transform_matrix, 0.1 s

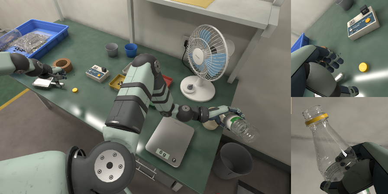R 175 -684 933, -68 -63 -39, 35 -74 58, 46, tips 15 10 104, 17 68 105, 4 69 105, -10 71 102. L 610 13 901, 0 0 -100, -97 25 0, 50, tips 13 -8 104, 18 -71 105, 3 -71 105, -11 -71 102. Camera -41 -259 1485, 61 -16 -78, -24 -97 1
right matrix: 0.649 0.347 -0.677 0.175 -0.259 -0.736 -0.626 -0.684 -0.716 0.581 -0.387 0.933; gripper: 0.046; thumb: 0.015 0.010 0.104; index: 0.017 0.068 0.105; middle: 0.004 0.069 0.105; ring: -0.010 0.071 0.102
left matrix: -0.251 -0.968 -0.002 0.610 -0.968 0.251 0.002 0.013 -0.002 0.003 -1.000 0.901; gripper: 0.050; thumb: 0.013 -0.008 0.104; index: 0.018 -0.071 0.105; middle: 0.003 -0.071 0.105; ring: -0.011 -0.071 0.102

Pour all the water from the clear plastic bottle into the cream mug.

right matrix: 0.649 0.347 -0.677 0.175 -0.259 -0.736 -0.626 -0.684 -0.716 0.581 -0.388 0.933; gripper: 0.031; thumb: 0.016 0.048 0.093; index: 0.017 0.047 0.101; middle: 0.003 0.056 0.102; ring: -0.010 0.066 0.102
left thumb: 0.012 -0.007 0.104; index: 0.018 -0.070 0.105; middle: 0.003 -0.072 0.105; ring: -0.010 -0.071 0.102
